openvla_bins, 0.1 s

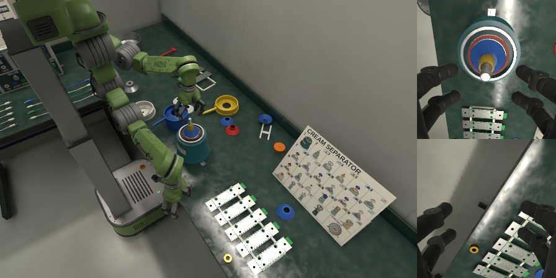R -114 242 1014, 2 64 77, 42 -70 57, 79, tips 19 -47 147, 18 48 147, -18 48 147, -18 -48 147. L -85 -109 1220, -2 66 75, 83 -40 38, 65, tips 18 41 142, 18 -40 142, -18 -40 142, -18 40 142. Base. Camera 1919, -2 -64 -77

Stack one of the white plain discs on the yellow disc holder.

128 128 128 128 128 128 159 128 128 128 128 128 128 128 128 128 128 128 128 127 119 137 130 131 130 131 128 128 128 128 128 128 128 128 128 128 128 128 128 128 128
